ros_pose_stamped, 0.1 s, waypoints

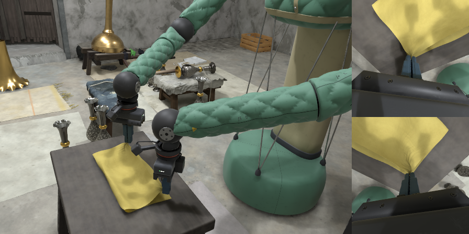R 831 -2 506, 0 0 -100, 74 -67 0, 2. L 818 279 498, 0 0 -100, -67 -74 0, 2. Camera 1108 817 1055, -44 -77 -47, -88 47 5
right_pose: {position: {x: 0.8306, y: -0.0016, z: 0.5061}, orientation: {x: -0.914, y: -0.405, z: -0.002, w: 0.001}}
right_gripper: {position: 0.0017}
left_pose: {position: {x: 0.8179, y: 0.2794, z: 0.4975}, orientation: {x: 0.933, y: -0.361, z: 0.000, w: 0.000}}
left_gripper: {position: 0.0019}

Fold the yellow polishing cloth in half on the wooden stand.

right_pose: {position: {x: 0.8209, y: -0.0025, z: 0.4865}, orientation: {x: -0.914, y: -0.405, z: -0.001, w: 0.001}}
right_gripper: {position: 0.0000}
left_pose: {position: {x: 0.8076, y: 0.2794, z: 0.4858}, orientation: {x: 0.933, y: -0.361, z: 0.000, w: 0.001}}
left_gripper: {position: 0.0000}
